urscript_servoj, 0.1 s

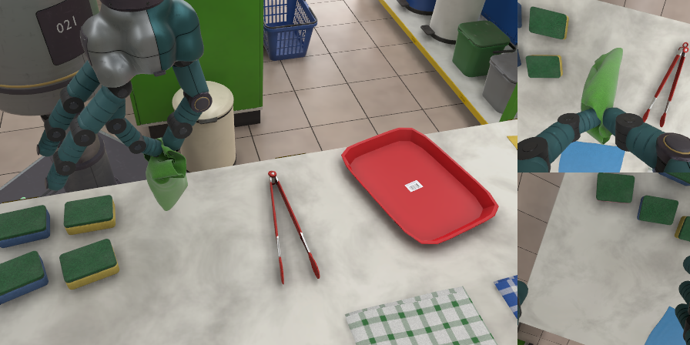R joints 43 26 3 97 -23 46 -96, 523 -663 276, 0 0 -100, 34 94 0, 202, tips 0 -119 232, 37 116 235, 0 116 235, -37 116 235. L joints -21 65 25 73 -45 65 -62, 681 -262 286, 0 0 -100, 54 84 0, 0, tips 0 13 232, 37 -164 206, 0 -15 235, -37 -164 206. Torso joints 236. Camera 1102 -658 797, -37 58 -72, 85 53 0
servoj([0.7495, 0.4526, 0.0540, 1.6972, -0.4048, 0.7975, -1.6726]) # right
rq_move(0) # right
set_thumb([0.000, -0.119, 0.232]) # right
set_index([0.037, 0.116, 0.235]) # right
set_middle([0.000, 0.116, 0.235]) # right
set_ring([-0.037, 0.116, 0.235]) # right
servoj([-0.3595, 1.1396, 0.4416, 1.2734, -0.7774, 1.1382, -1.0766]) # left
rq_move(255) # left
set_thumb([0.000, 0.013, 0.232]) # left
set_index([0.037, -0.164, 0.206]) # left
set_middle([0.000, -0.015, 0.235]) # left
set_ring([-0.037, -0.164, 0.206]) # left
set_torso([0.236])

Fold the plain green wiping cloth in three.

servoj([0.7501, 0.4527, 0.0538, 1.6988, -0.4049, 0.7952, -1.6728]) # right
servoj([-0.3736, 1.1217, 0.4757, 1.1983, -0.7617, 1.2304, -1.1062]) # left
set_thumb([0.000, -0.013, 0.219]) # left
set_middle([0.000, 0.025, 0.214]) # left
set_torso([0.237])
